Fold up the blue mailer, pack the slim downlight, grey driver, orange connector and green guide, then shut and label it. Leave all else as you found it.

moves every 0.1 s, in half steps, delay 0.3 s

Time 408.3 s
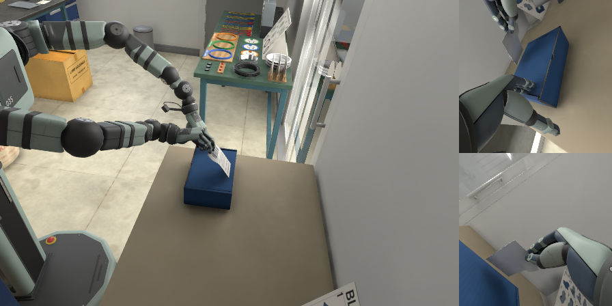C539 R502659449574567491566426492000t513534604i517542605m504544605r490539601e428612392 L486681487495600493428501569081t512510603i518412604m503410605r489410602e412596521

R487518499
R485518498
R484518500
R485516498
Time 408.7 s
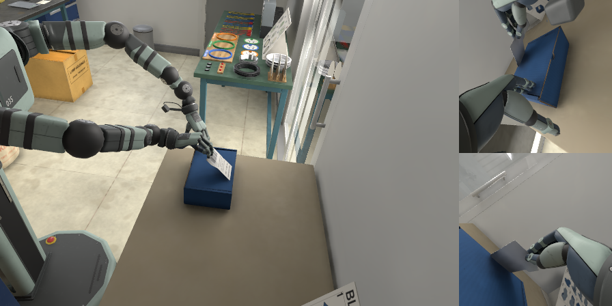C539 R502663450574567491566426492000t513534604i517542605m504544605r490539601e427613393 L486681487495600493428501569081t512510603i518412604m503410605r489410602e412596521

R485516498
R485518498
R484518500
R484518500
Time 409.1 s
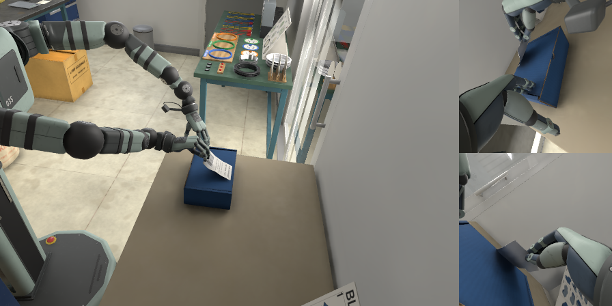C539 R499667450574567491566426492000t513534604i517542605m504544605r490539601e427615394 L486681487495600493428501569081t512510603i518412604m504410605r489410602e412596521

R484518500
R487518499 Lm500501500
R488518498
R488520498
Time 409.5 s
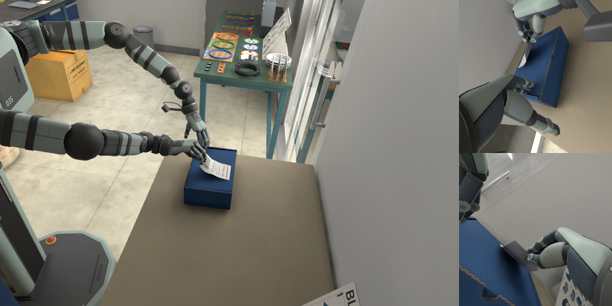C539 R496671450574567491566426492000t513534604i517542605m504544605r490539601e426617395 L486681487495600493428501569081t512510603i518412604m504410605r489410602e412596521

R487520499
R488518500
R491510500
hold
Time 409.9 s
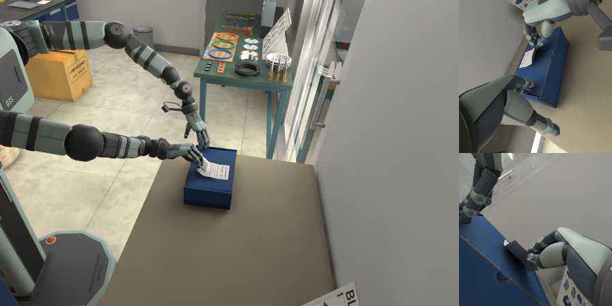C539 R494675450574567491566426492000t513534604i517542605m504544605r490539601e425619396 L486681487495600493428501569081t512510603i518412604m504410605r489410602e412596521

hold
hold
R497500498 L498500499
R494500499 L498502499m499500500
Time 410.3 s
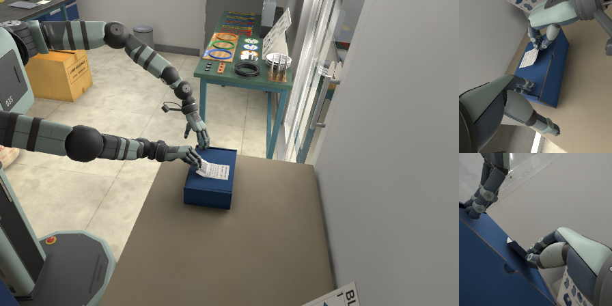C539 R493677450574567491566426492000t513534605i517542605m504544605r490539601e424621398 L486681487495600493428501569081t512510603i518412604m504411605r489410602e412596521

R491500500
R491500500
Lm499499501
hold
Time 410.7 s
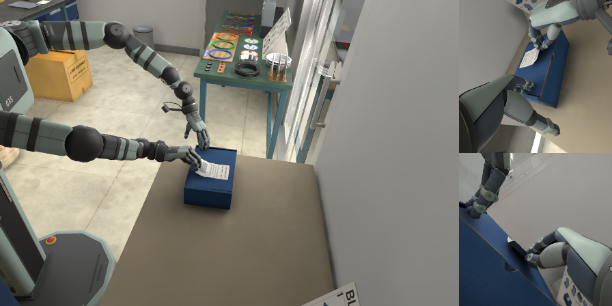C539 R492677450574567491566426492000t513533605i517542605m504544605r490539601e424621398 L486681487495600493428501569081t512510603i518412604m504411605r489410602e412596521

hold
Rt500504499i500497499m500499500
Rt501500500i500499500m500499500
Rt500499500i500501500m500501500r500501500
Lm500498500
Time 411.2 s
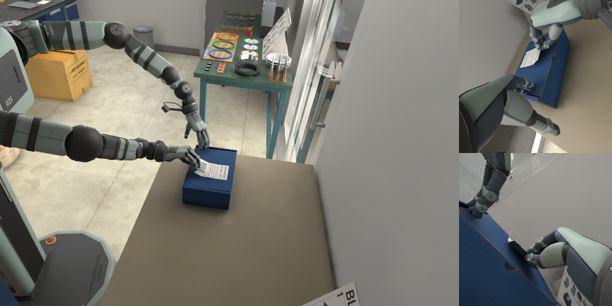C539 R491678451574567491566426492000t513533605i517542605m504544605r490539601e424621398 L486681487495600493428501569081t512510603i518412604m503411606r489410602e412596521

Rt500499500i500501500m500502500r500502500
Ri500502500m500502500r500502500 Lm500498499
Rt500495500i500506500m500505500r500506500
Rt500493499i500508500m500507500r500511501
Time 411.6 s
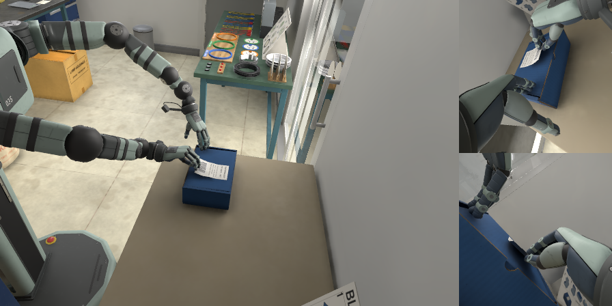C539 R491678451574567491566426492000t513532605i517543605m504544605r490540601e424621398 L486681487495600493428501569081t512510603i518412604m503411606r489410602e412596521

Rt500492499r500511501
Lm499499500
Ri501502500
Rm499501500
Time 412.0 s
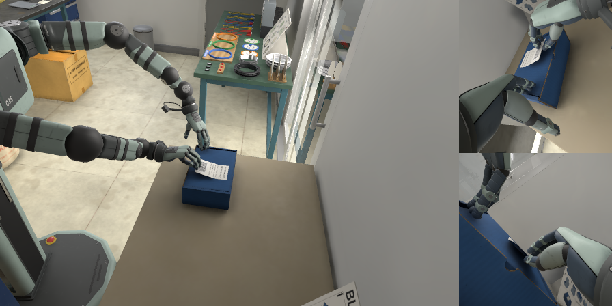C539 R491678451574567491566426492008t513528605i517548605m504549605r490546601e424621398 L486681487495600493428501569081t512510603i518412604m504410605r489410602e412596521

hold
hold
R494496499t500502500 Lm499500501
R487496499
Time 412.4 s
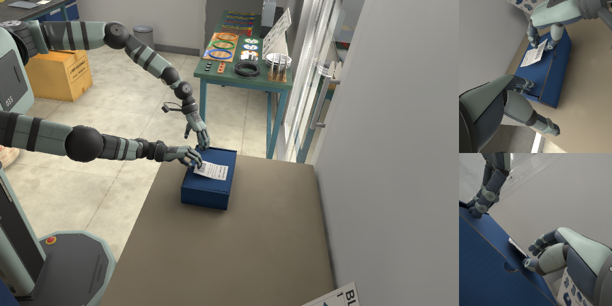C539 R491678451574567491566426492017t513523604i518552605m504552605r490553602e424621398 L486681487495600493428501569081t512510603i518412604m503410605r489410602e412596521

R480498498t500503500
R479498497
R476490498 Lm500501500
R469478501
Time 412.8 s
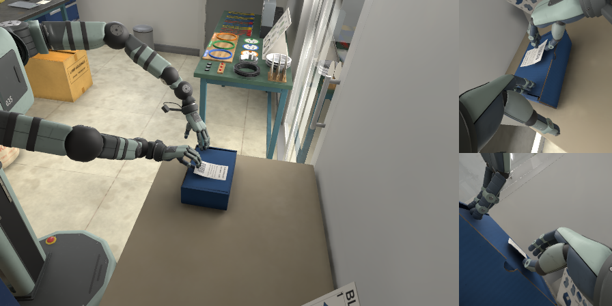C539 R490677451574567491566426492016t513524604i518553605m503553605r490553602e424620397 L486681487495600493428501569081t512510603i518412604m503409605r489410602e412596521

R464466503
R460458502
R466464499
R482480499
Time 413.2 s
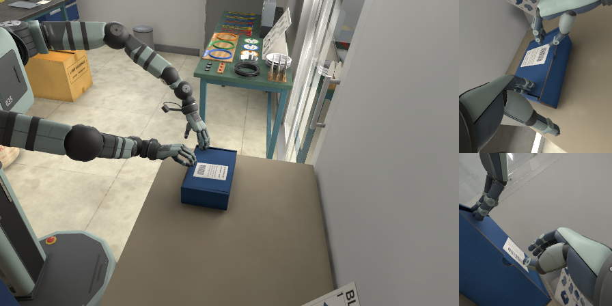C539 R485675451574567491566426492015t513526604i518553605m503553605r490553602e425619396 L486681487495600493428501569081t512510603i518412604m503410605r489410602e412596521

Lm500502501
hold
hold
hold
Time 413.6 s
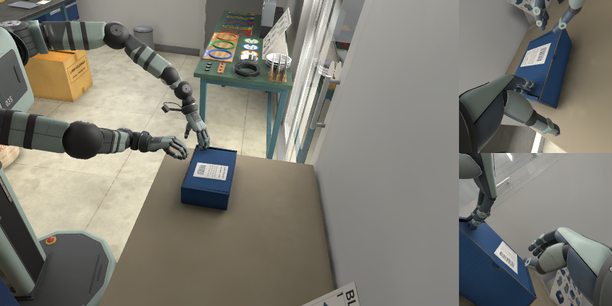C539 R479669452574567491566426492015t513526604i518553605m503553605r490553602e427615394 L486681487495600493428501569081t512510603i518412604m503409605r489410602e412596521

hold
Rt512503501i500509502m500504502r500501500
Rt532519493i502534499m500524505r499510502
Rt541534481i503551489m500550499r497535501
Rt530545468i504552478m501559487r496557488
Rt504546463i503534479m501549478r497553480 Lm499502500
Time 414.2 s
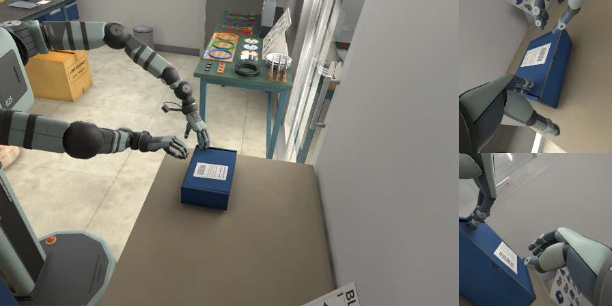C539 R479669452574567491566426492017t519527605i518558607m503556606r490554602e427615394 L486681487495600493428501569081t512510603i518412604m503410605r489410602e412596521

Ri501517486r499531482
Rt490516487i500507493m500511490
Rt493506496i500504496m500505494r500506494
R501500498499500502500t497502500
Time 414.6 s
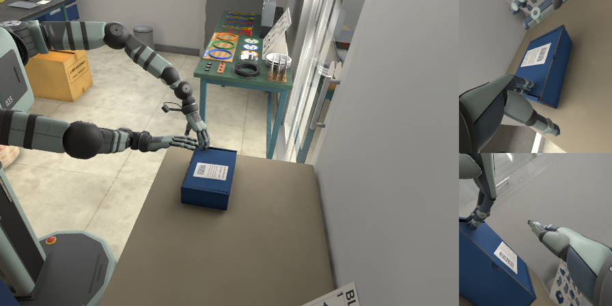C539 R479669452574567491566426492026t553582566i522617585m504624591r486616588e427615394 L486681487495600493428501569081t512510603i518412604m503410605r489410602e412596521

R512510500499496513500m500502498
R525520500500492528500 L497504498m500503501
R532526500500490537500
R534526501500488537500
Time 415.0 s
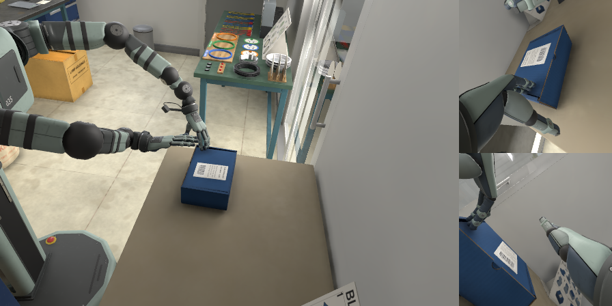C539 R479669452573568491567426492025t547587562i522621581m504629586r486622582e427615394 L486681487495600493428501569081t512510603i518412604m503410605r489410602e412596521

R532524500498488536500
R532524500498488536500
R532526500501488535500
R534526501501488535500e483532513
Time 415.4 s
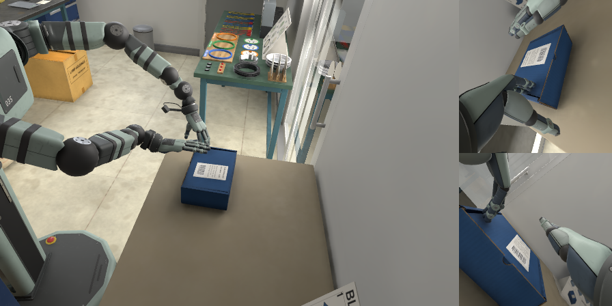C539 R486676452551586495586449499025t547587562i522621581m504629586r486622582e425624385 L486681487496600493428502569081t512510603i518412604m503411605r489410602e412597521

R530526501500490532500e488522525
R523528499499492527500
R514526499500496516500 Lm500502501
R508524498
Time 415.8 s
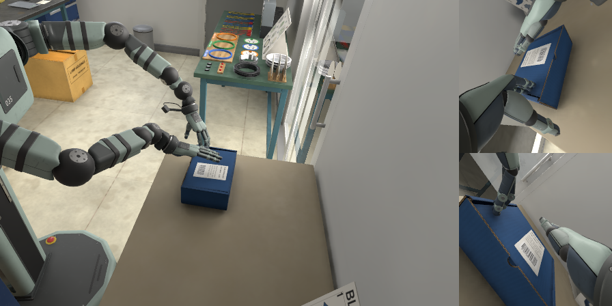C539 R493682453528596498596472507025t547587562i522621581m504629586r486622582e421630387 L486681487496600493428502569081t512510603i518412604m503411605r489410602e412596521

R505524498 L496504500
R505522498
R503514499 L496504500
Lm500501501
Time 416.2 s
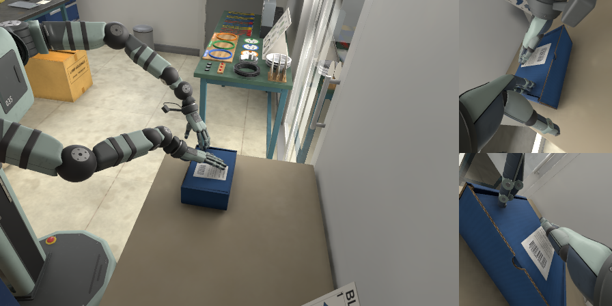C539 R495687453521598498597479509025t547587562i522621581m504629586r486622582e421630390 L486681487496600493428502569081t512510603i518412604m503411605r489410602e412597521

hold
R498498496
hold
hold
R498500499
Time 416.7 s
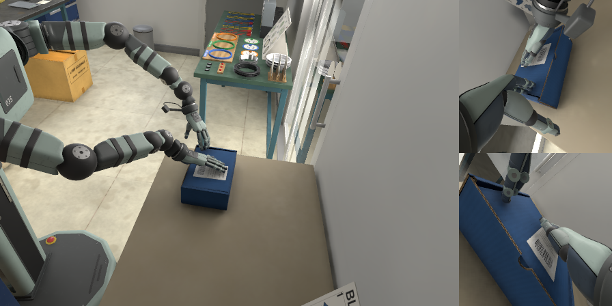C539 R496690453521598498597479508025t547587562i522621581m504629586r486622582e421631392 L486681487496600493428502569081t512510603i518412604m504410606r489410602e412597521

R500504500 Lm500502500
R499506502
R500506500m500500499
hold
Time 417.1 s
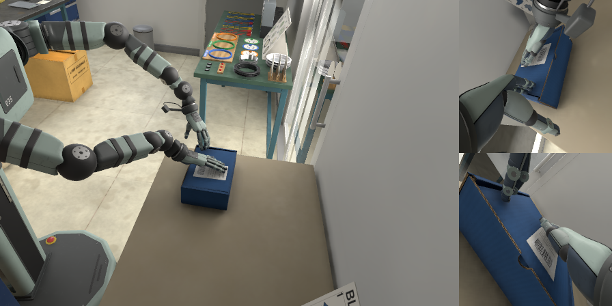C539 R496691453522598498597479508025t547587562i522621581m504629586r486622582e421631392 L486681487496600493428502569081t512510603i518412604m504410606r489410602e412597521

Ri500501499m500499501
R498500499
Ri500499500m501499502 Lm499502501
Ri500499501m501498502
Rm501498503
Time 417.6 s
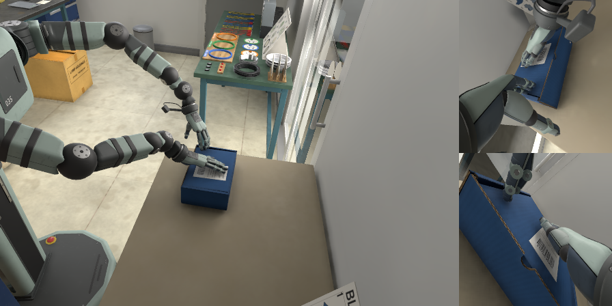C539 R496691453522598498597478508026t547587562i522622580m503630584r486622582e421631393 L486681487496600493428502569081t512510603i518412604m504410605r489410602e412597521

R498500499m501497503
R491502500
R481502501m501498503 L496506500
R471502502m501497504
R464502503 Lm500502501
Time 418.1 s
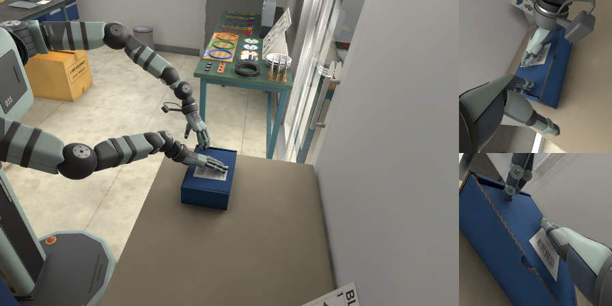C539 R496691453522598498597478508026t547587562i522621581m503630584r486622582e421631393 L486681487496600493428502569081t512510603i518412604m503410605r489410602e412597521

R460502502
R460502502
R458502501m500496504e490518485
R459502504
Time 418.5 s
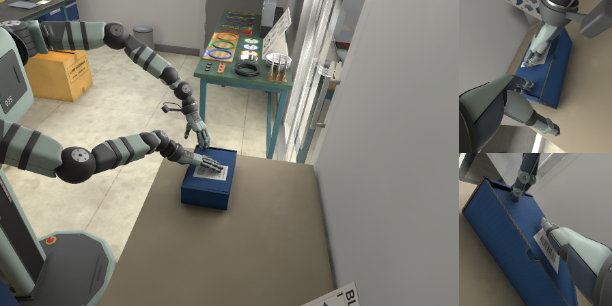C539 R491691454522598499597478508026t547587562i522621581m504630584r486622582e420632390 L486681487496600493428502569081t512510603i518412604m503410605r489410602e412597521

R459502504
R459500504
R457500503
R458500501
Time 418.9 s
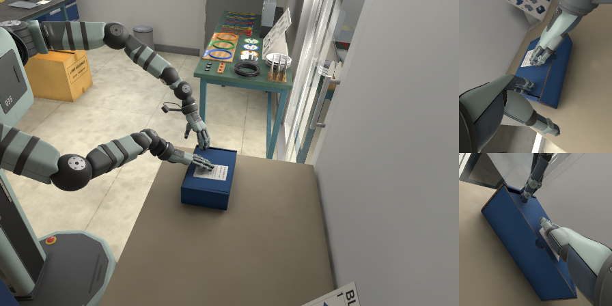C539 R482692455522598499597478508026t547587562i522621581m504629585r486622582e418636386 L486681487496600493428502569081t512510603i518412604m503410605r489410602e412597521

R464496498
R472488496
R491476488 Lm500503501
R513470477m500501500
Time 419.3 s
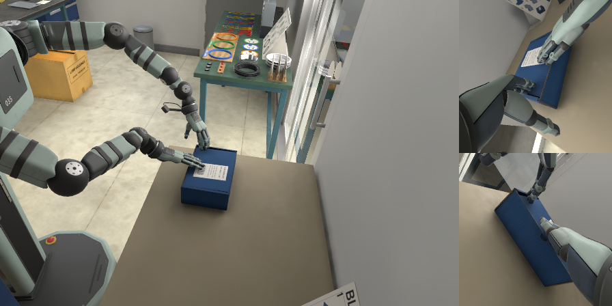C539 R474691456522598499597478508025t547587562i522621581m504629586r486622582e417637384 L486681487496600493428502569081t512510603i518412604m503410605r489410602e412597521

R547478467m500502498
R575492462m500502498
R590496459m500502497e514478499
R584498462m500502497
